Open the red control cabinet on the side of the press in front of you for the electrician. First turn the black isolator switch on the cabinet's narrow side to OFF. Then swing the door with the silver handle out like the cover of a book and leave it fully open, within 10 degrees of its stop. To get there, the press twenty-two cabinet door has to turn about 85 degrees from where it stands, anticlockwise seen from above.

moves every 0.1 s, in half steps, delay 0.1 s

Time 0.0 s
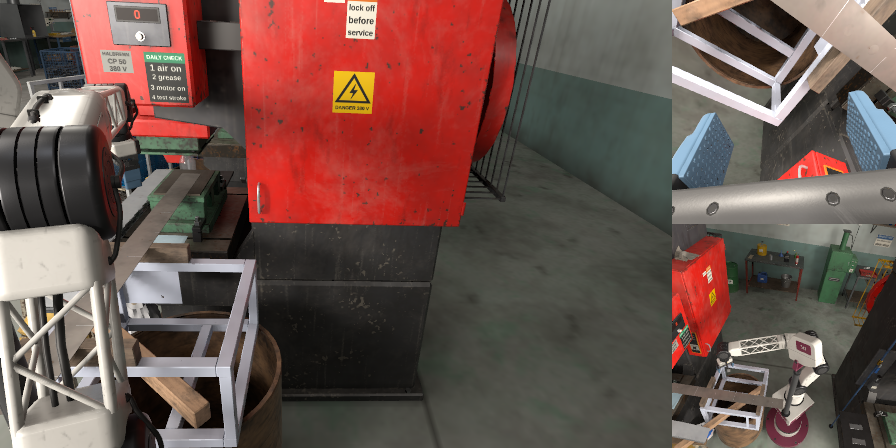C526 R364601510500600505428496569094e418545361

hold
R502502504504506501500
R504504508511518506500
R506506515517530508500
R508508519523540510500
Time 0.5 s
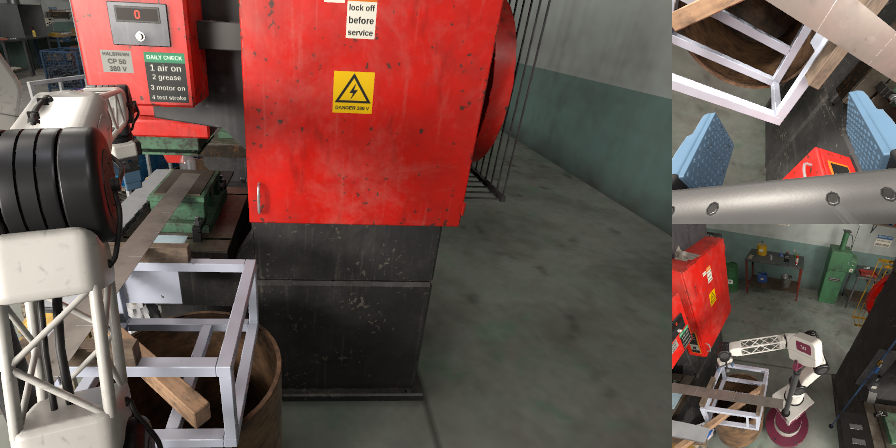C526 R364602512498599512437489577094e419545359

R510514526527550514500
R514516531529562518500
R517518536527568521500
R520520539527570521500
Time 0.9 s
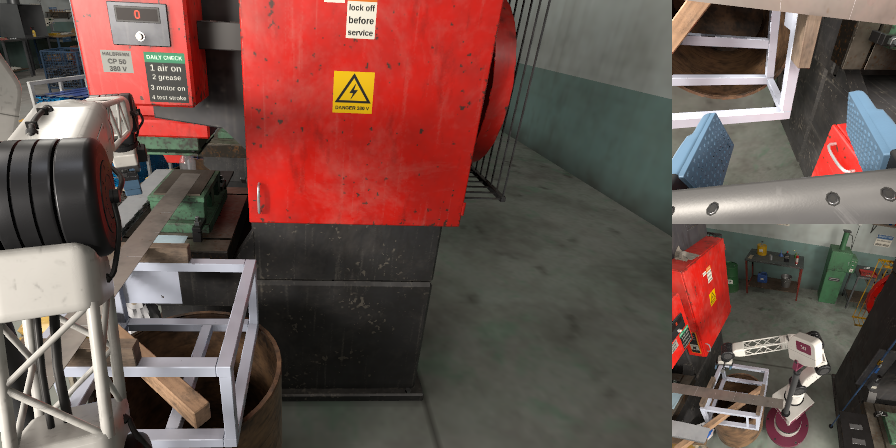C526 R367606519496594533477467592094e421547355

R520522539524572521500
R519526543522574520500e497518510
R520526546521574519500
R521526547519574518500
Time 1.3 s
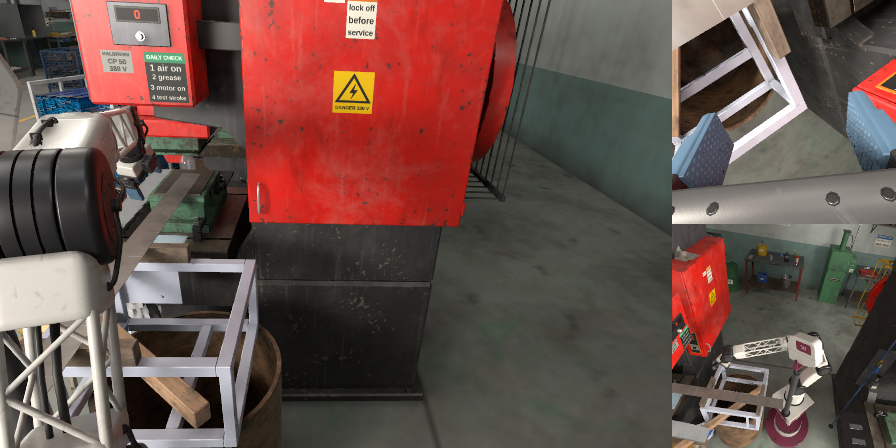C526 R371611528504588548532453583094e420550357

R522526550518574516500
R520528552519572512500
R521528554520572510460
R523528559522574507460e478526564
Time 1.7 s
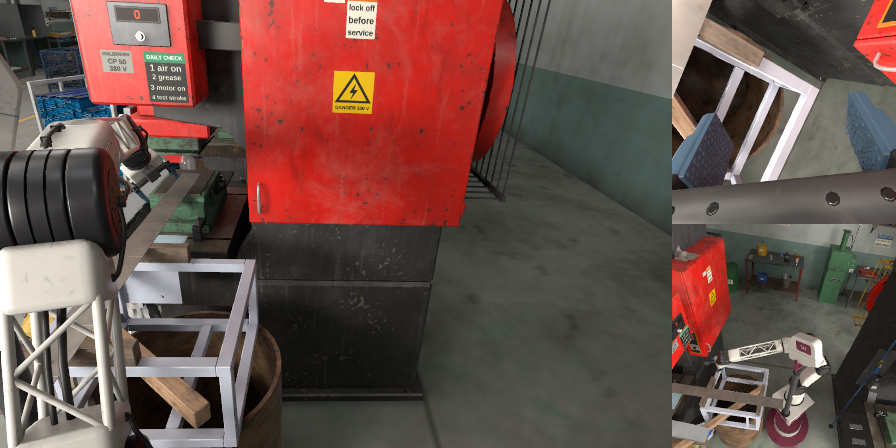C526 R376616539523582552573450547094e416552367

R524526560526574505460
R523528561529574502500
R523524564531572499460
R523526564534572496460
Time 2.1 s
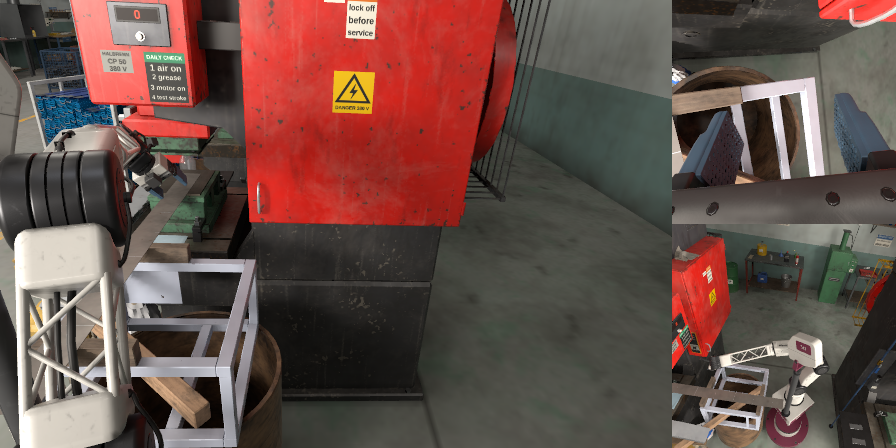C526 R381622552549573548585448493061e410558383

R525524565539570492465
R524524567543566491500
R524522570547562489500
R526520571548560487500
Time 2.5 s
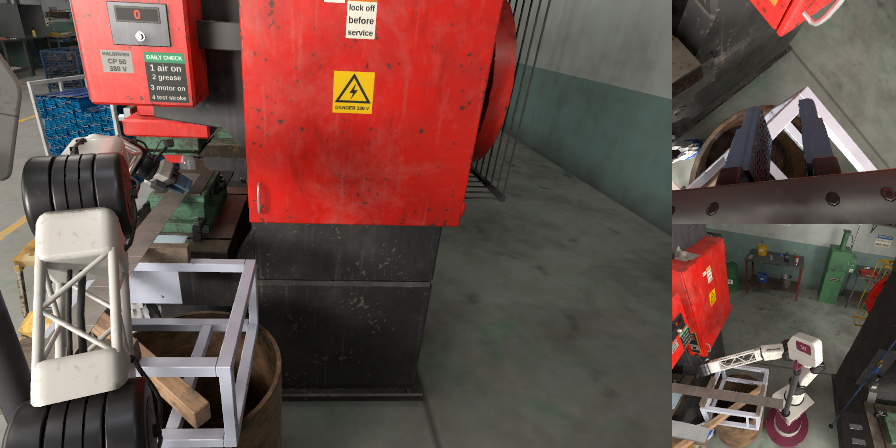C526 R386626566574556538565455439026e403567403

R526522571552556485500e467562604
R526520574556554483500
R528520575560548481500
R529520576563544481500
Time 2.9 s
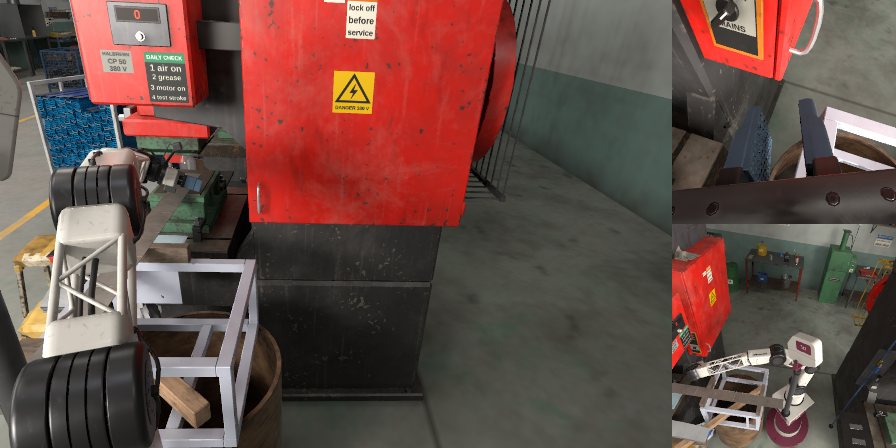C526 R392631582591534523531482406026e396580425

R531518578568538482500
R532518579570532482500
R535516576569526483500
R536514571568522485500
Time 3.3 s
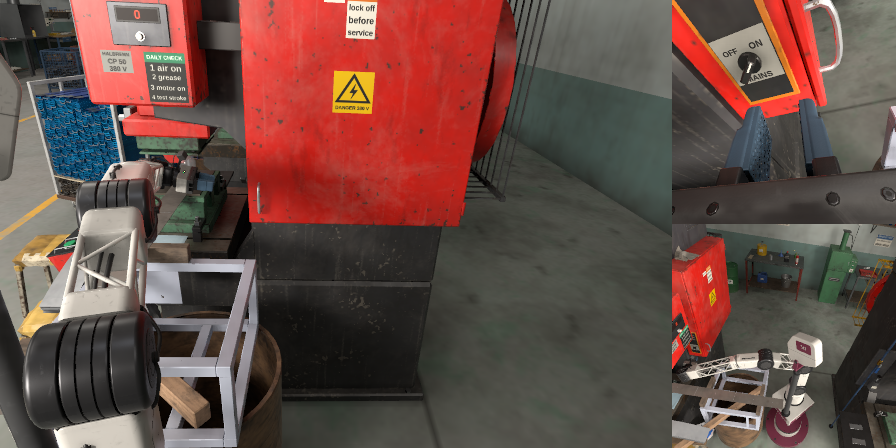C526 R399634598598514512507529405026e393594445

R533512562562516485500
R532512550554510486500
R526508538543506491500
R519506528532504495500
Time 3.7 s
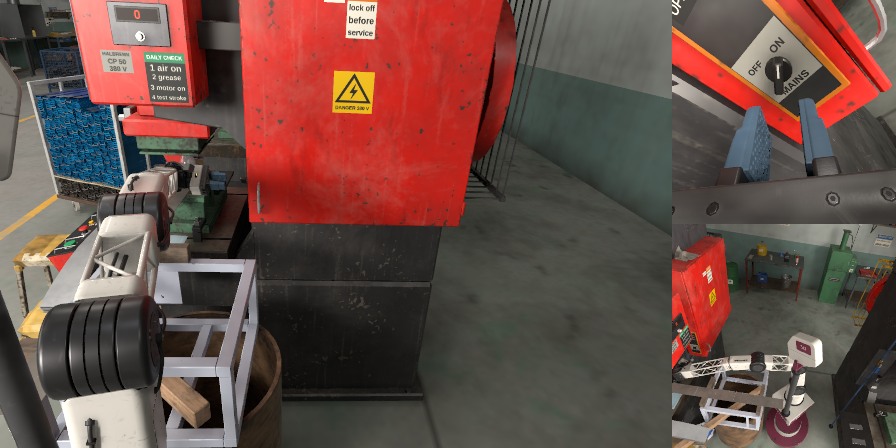C526 R404636608600503506503562421026e393603456

R512502517521502496500
hold
hold
R500500500
